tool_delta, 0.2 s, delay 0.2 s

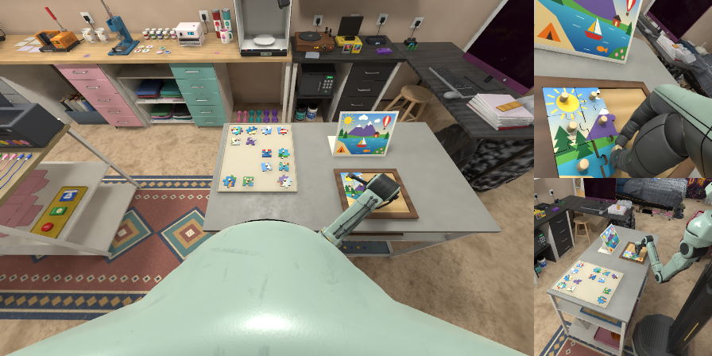R 434 708 367, 1 100 1, 77 -2 64, 0, tips 20 44 148, 22 69 150, 8 54 76, -14 51 67. Base. Head 0 57. Camera 755, -1 84 54, 100 1 0

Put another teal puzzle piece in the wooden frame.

R500500504500500500501t502511496i501488496m500499500r500500500 B500500500
